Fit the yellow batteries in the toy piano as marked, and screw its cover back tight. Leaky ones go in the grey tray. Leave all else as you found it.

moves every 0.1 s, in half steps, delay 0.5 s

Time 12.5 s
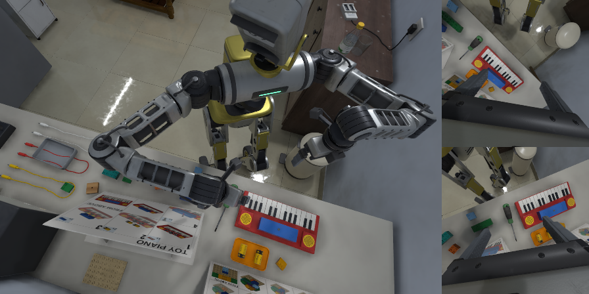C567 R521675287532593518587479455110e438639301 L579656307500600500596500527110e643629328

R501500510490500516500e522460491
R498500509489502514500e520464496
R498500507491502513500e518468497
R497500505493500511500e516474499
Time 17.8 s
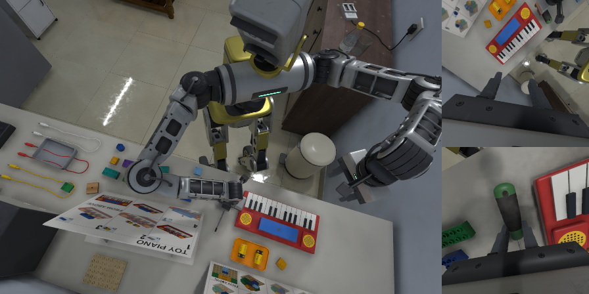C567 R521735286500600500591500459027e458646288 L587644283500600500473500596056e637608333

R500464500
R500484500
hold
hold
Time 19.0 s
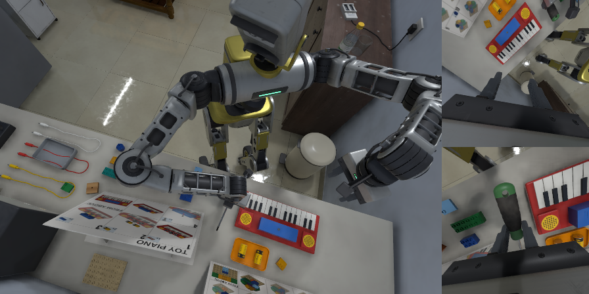C567 R523715286504600502590497457027e453637290 L588644283500600500473500596056e637607333

R603434496541532442500 L502512499
R608444497543528441500 L502524501
R613462493547524442500 L502542499
R614478491550520443500 L501554498
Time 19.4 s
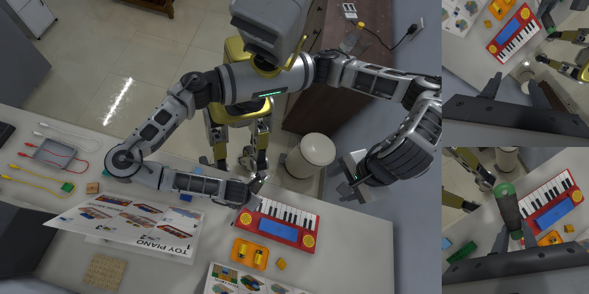C567 R541698286543589513572475435027e449637293 L587644283500600500473500596056e637608333

R610490492551516447500 L502550499
R601496497548512450500 L502540501
R575500498537508462500 L501528502
R546502499524504476500e547584524 L500518500
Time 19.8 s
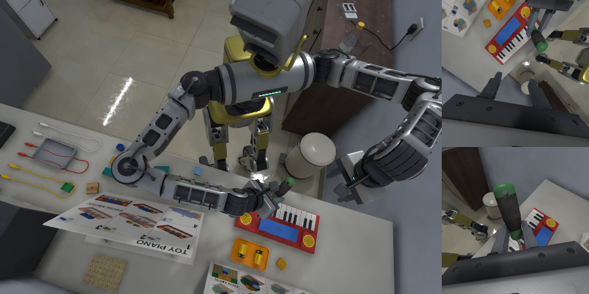C567 R567684285582552524540477412027e453649291 L588649283500600500473500596056e638610332

R523502499511500488500e527552519
Re514526511 L500502500
R502500501
hold
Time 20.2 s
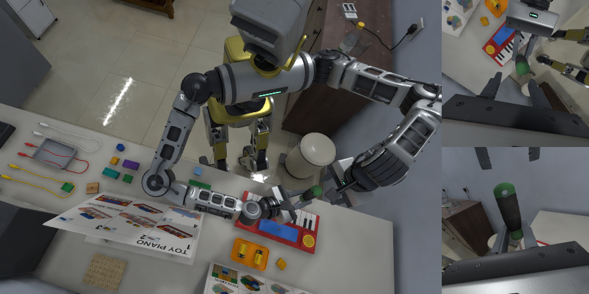C567 R587683283596512527527497404027e467673292 L588659283500600500473500596056e640614332

hold
L500508500
L500520500
L500538500
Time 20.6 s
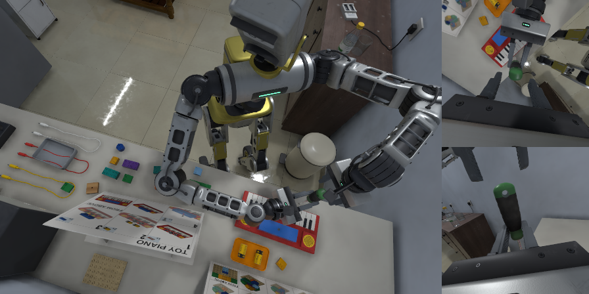C567 R590683283596506527527500404027e470680295 L588660283500600500473500596056e640615332

L500554500
L500560500e505520496
L500558500
L500542500
R500500500 L499526502
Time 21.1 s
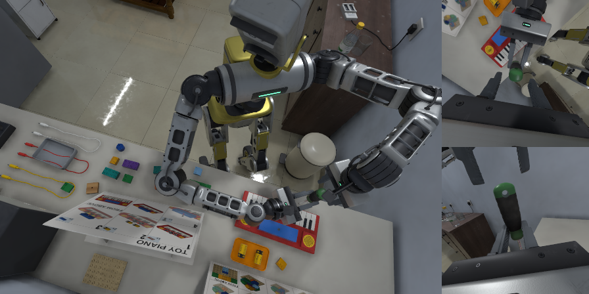C567 R590683283596506527527500404027e470680295 L588662283500600500473500596056e641617331

L499512502
L500504500
hold
L500500500500500500460
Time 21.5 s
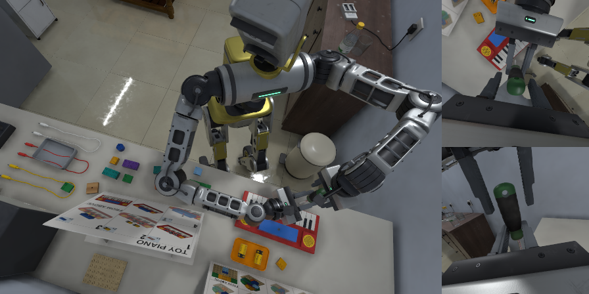C567 R590683283596506527527500404027e470680295 L588674283500600500473500596056e642620331

L500500500500500500460
L500500500500500500460
L500500500500500500490
L500500500500500500490
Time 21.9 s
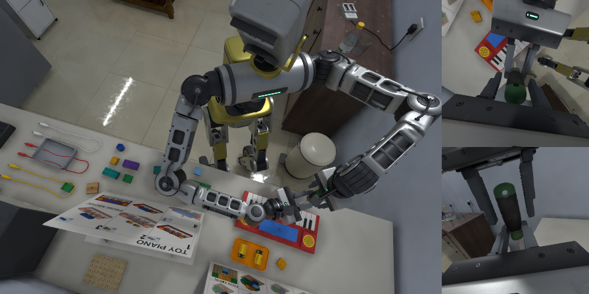C567 R590683283596506527527500404027e470680295 L588677283500600500473500596056e643622330

L500500500500500500490
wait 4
R500500500500500500527
hold
hold
hold
R493500498
R482498495
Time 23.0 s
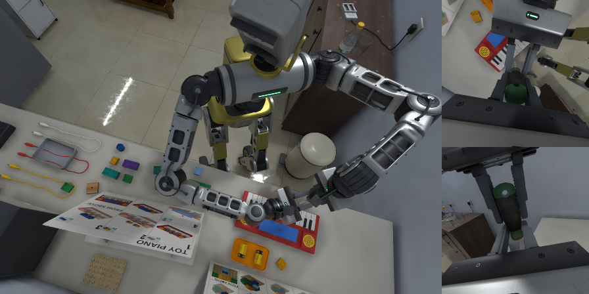C567 R590683283596506527527500404027e470680295 L588677283500600500473500596033e643622330

R462498493
R441498493
R428498503 L494498495500504500500
R426498526 L487494485500512500500
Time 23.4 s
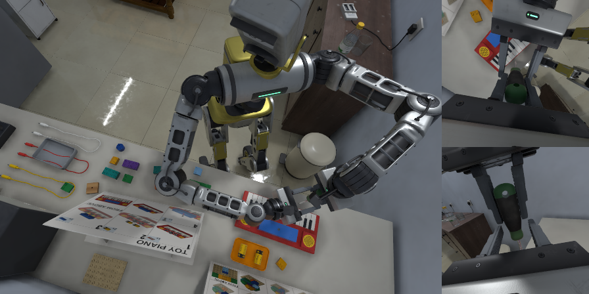C567 R590683283596506527527500404054e470680295 L588677283500600500473500596033e643622330

R430498544 L472488469500524500500
R436498551 L454482451500538500500
R450498542 L442476438499548498500
R467498529e465486523 L440474432499552498500
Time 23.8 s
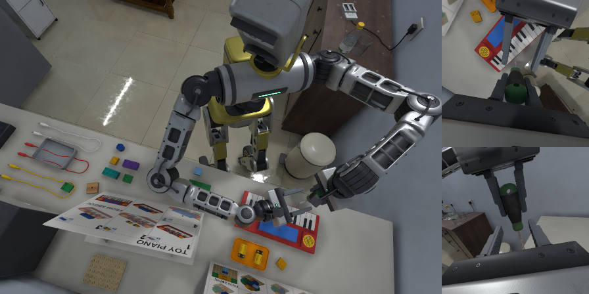C567 R578682282596506527527500404054e460679298 L588677282500600500474500597033e642622330

R481498514e481488512 L446480437500548500500
Re493496504 L455490447498540501500
L470502461498528501500
L482512476498516501500
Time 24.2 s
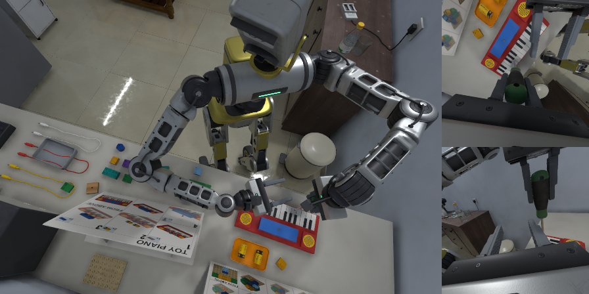C567 R565682292596506527527500404054e446677306 L579674273500600500500500600033e631622323

L493516490
L499512496500502500500
L499506498
hold
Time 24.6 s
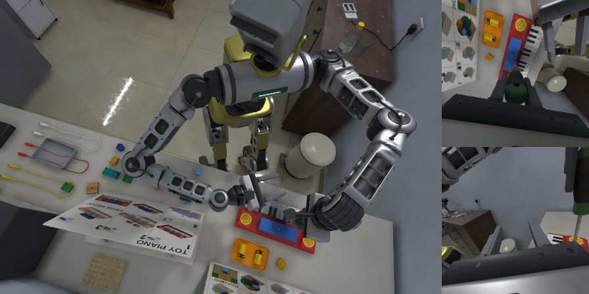C567 R562682294596506527527500404054e444676308 L570671262500600500528500596033e618622317

L500502500
hold
R501500502 L502502501
hold
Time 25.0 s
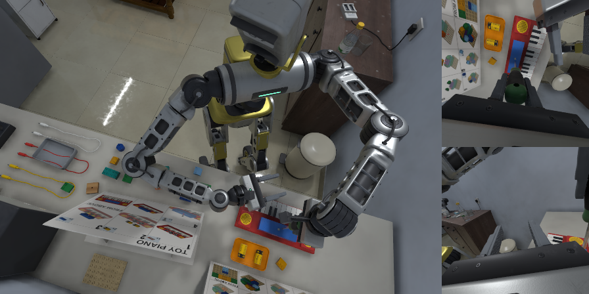C567 R563682294596506527527500404054e444676308 L568674260500600500532500595033e614624315

hold
hold
L500524500
L501546502
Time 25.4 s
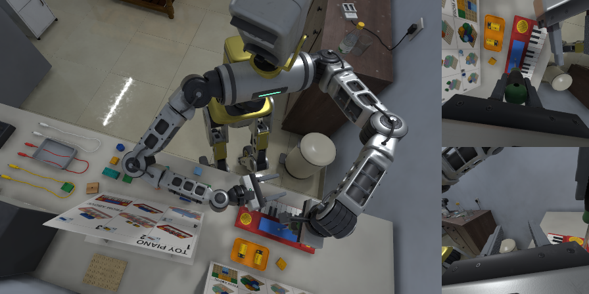C567 R563682294596506527527500404054e444676308 L568674260500600500532500595033e614624315

L501544502
L502528501
L502520499
L502516499500498500500
L500510500499490498500
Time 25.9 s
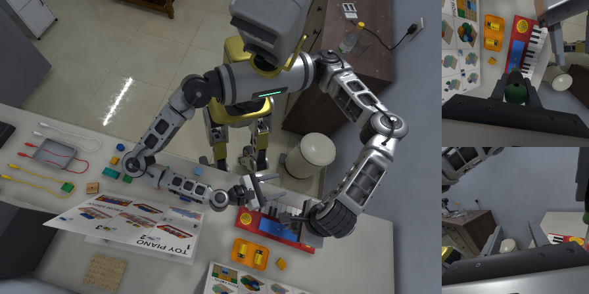C567 R563682294596506527527500404054e444676308 L568676260500600500532500595033e615625315

L500508500501478498500
L502508499502456499500
L502508499500434500500
L502508501499412498500
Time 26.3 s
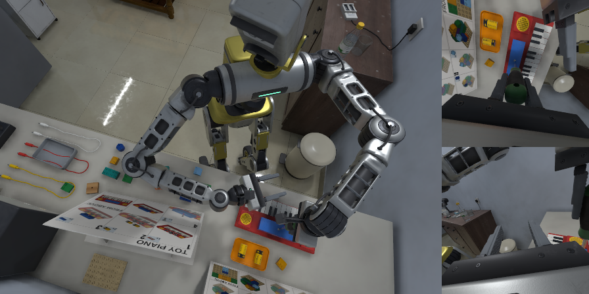C567 R563682294596506527527500404054e444676308 L568684260500600500532500595033e616629315

L500508500501398498500
L500508500501392498500
L500508500499392498500
L502506499500392500500e499488502
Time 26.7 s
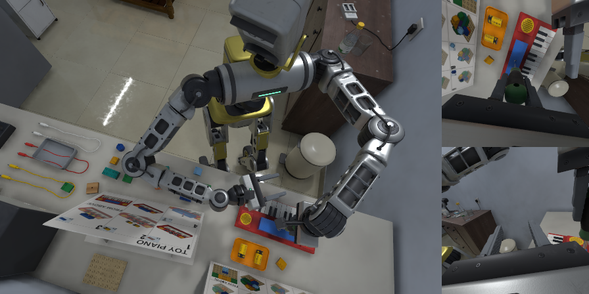C567 R563682294596506527527500404054e444676308 L568684260500600500509500600033e616629315

L502506499500390500500
L502508499499390498500
L500508500499392498500
L502508499499392498500
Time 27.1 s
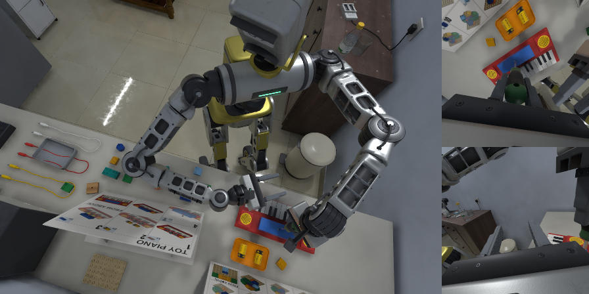C567 R563682294596506527527500404054e444676308 L568684260500600500439500579033e615627315

L502508499502390499500
L502508499502390499500
L500508500501392498500
L500508500501392498500
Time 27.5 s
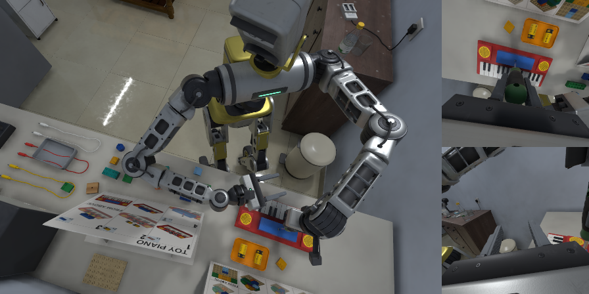C567 R563682294596506527527500404054e444676308 L568684260500600500401500512033e615625315

L502506501499392498500
L502508501499404498500
L502508501502422499500e492488502
L502508499502444499500e492490500
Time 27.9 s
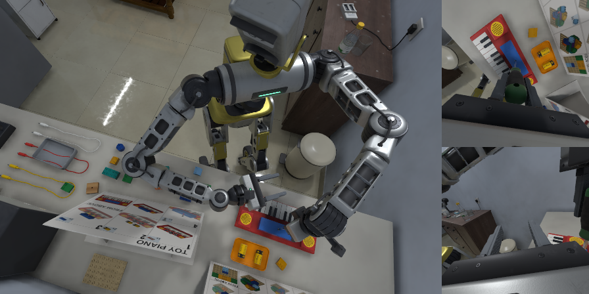C567 R563682294596506527527500404054e444676308 L568684260499600500423500437033e614623315

L500506500501466498500
L502496499501484498500
L502484499
L502476501501510498500
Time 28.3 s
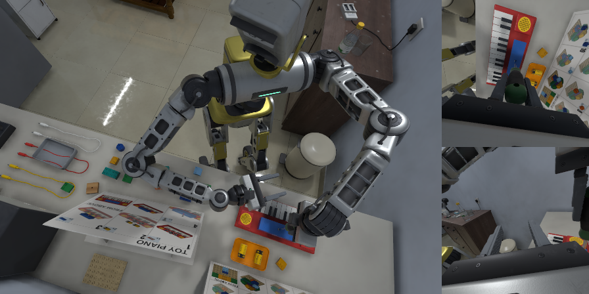C567 R563682294596506527527500404054e444676308 L568684260499600499485499401033e614620316

L499478502500526500500
L500484500500548500500
L500484500500570500500
L500484500500592500500
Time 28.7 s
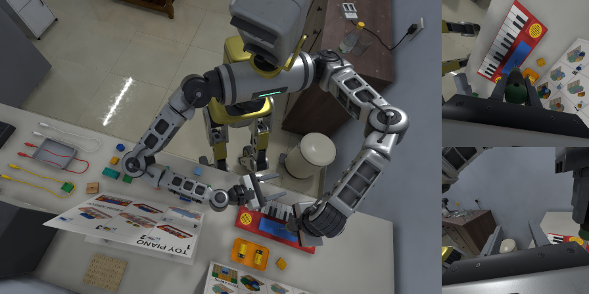C567 R563682294596506527527500404054e444676308 L568684260500600500506500400033e613620316

L500484500500608500500
L500490500500616500500
L500494500500618500500
L500496500500616500500
